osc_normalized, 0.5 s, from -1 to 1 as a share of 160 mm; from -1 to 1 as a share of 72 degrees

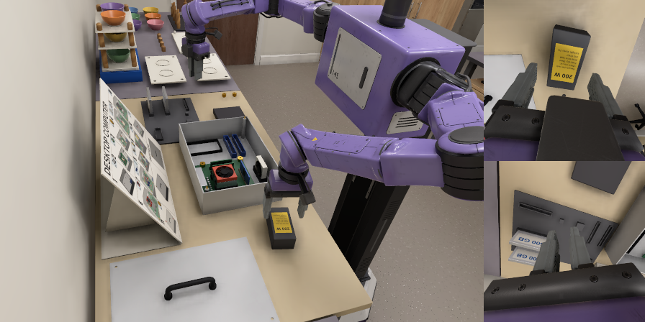R 460 -420 171, 0 0 -100, -47 88 0, 20. L 364 205 86, 0 0 -100, -98 21 0, 80. Base. Camera 702 753 740, -28 -73 -62, -95 30 8

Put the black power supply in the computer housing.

[0.000, 0.000, 0.000, 0.000, 0.000, 0.000, 0.58, -0.011, -0.010, -0.299, 0.000, 0.000, 0.000, -0.70, 0.000, 0.000, 0.000]
